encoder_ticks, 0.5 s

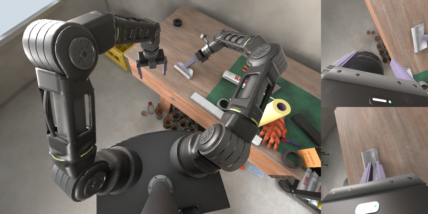R joints 41 61 26 66 -9 55 -54, 611 -288 28, 12 55 -83, 53 -74 -41, 14. L joints -37 46 -9 92 -14 54 39, 490 -51 155, 0 0 -100, 0 -100 0, 110. Torso joints 413. Camera 31 -12 797, 39 -7 -92, -17 -98 0
2511,2741,2342,2804,1946,2677,1432,14,1625,2568,1947,3096,1894,2659,2497,110,413

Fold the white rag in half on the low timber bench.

2501,2751,2338,2756,1944,2712,1433,54,1625,2568,1947,3096,1894,2658,2497,110,413
